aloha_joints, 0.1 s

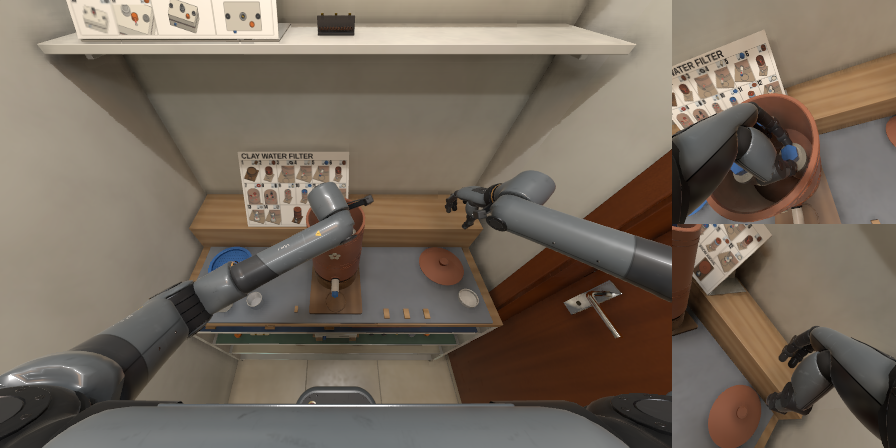R joints 24 84 -43 110 56 -40 28, 586 -375 366, 5 -10 -99, 96 27 2, 52, tips 17 12 124, 27 81 125, 6 81 124, -13 41 66. L joints 36 22 -52 101 19 -82 82, 566 -35 335, -10 -30 -95, -97 -20 17, 10, tips 17 -26 123, 25 -61 124, 6 -44 65, -13 -41 58. Torso joints 925. Base. Head 0 50. Camera 127 0 876, 64 0 -77, 0 -100 0
[0.632, 0.380, -0.904, 1.756, 0.328, -1.426, 1.433, 0.10, 0.017, -0.026, 0.123, 0.025, -0.061, 0.124, 0.006, -0.044, 0.065, -0.013, -0.041, 0.058, 0.426, 1.466, -0.747, 1.921, 0.971, -0.692, 0.487, 0.54, 0.017, 0.012, 0.124, 0.027, 0.081, 0.125, 0.006, 0.081, 0.124, -0.013, 0.041, 0.066, 0.925, 0.000, 0.000, 0.000, 0.000, 0.873]

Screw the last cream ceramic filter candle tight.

[0.644, 0.416, -0.890, 1.758, 0.423, -1.351, 1.284, 0.00, 0.019, -0.041, 0.119, 0.024, -0.048, 0.120, 0.006, -0.044, 0.064, -0.013, -0.042, 0.057, 0.426, 1.465, -0.748, 1.921, 0.970, -0.693, 0.487, 0.55, 0.017, 0.013, 0.124, 0.027, 0.081, 0.125, 0.006, 0.081, 0.124, -0.013, 0.041, 0.066, 0.925, 0.000, 0.000, 0.000, 0.003, 0.872]
